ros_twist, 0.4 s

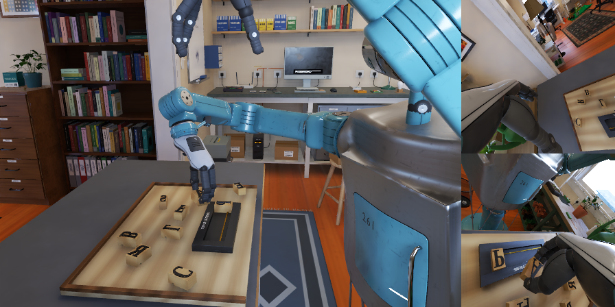R 468 -269 950, 3 -8 -100, -25 96 -8, 40, tips 15 19 124, 21 73 125, 4 74 125. L 471 -43 1283, 0 0 -100, -100 0 0, 96, tips 15 12 123, 21 -106 124, 4 -106 125. Base. Camera 606 476 1280, -26 -92 -29, -96 28 -1

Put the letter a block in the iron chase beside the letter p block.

right_twist: {linear: {x: -0.088, y: -0.005, z: -0.021}, angular: {x: -0.04, y: -0.03, z: 1.57}}
right_gripper: {position: 0.025}
right_thumb: {thumb_x: 0.000, thumb_y: 0.000, thumb_z: 0.000}
right_index: {index_x: 0.000, index_y: 0.000, index_z: 0.000}
right_middle: {middle_x: 0.000, middle_y: 0.000, middle_z: 0.000}
left_twist: {linear: {x: 0.000, y: 0.000, z: 0.000}, angular: {x: 0.00, y: 0.00, z: 0.00}}
left_gripper: {position: 0.096}
left_thumb: {thumb_x: 0.000, thumb_y: 0.000, thumb_z: 0.000}
left_index: {index_x: 0.000, index_y: 0.000, index_z: 0.000}
left_middle: {middle_x: 0.000, middle_y: 0.000, middle_z: 0.000}
cmd_vel: {linear: {x: 0.000, y: 0.000}, angular: {z: 0.000}}
